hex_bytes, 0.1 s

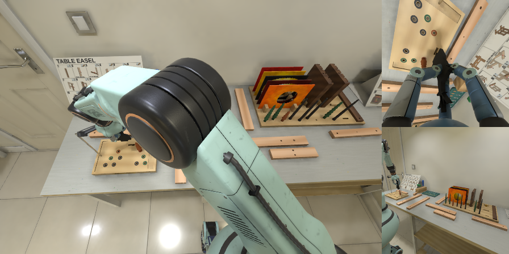R -296 574 352, -11 96 27, 0 -27 96, 0, tips 0 -9 145, 6 1 145, -5 2 146. Base. Camera 742, 0 84 55, 100 0 0

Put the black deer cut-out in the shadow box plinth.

7E9809895800800800FD0800800800800800800800800800800800800
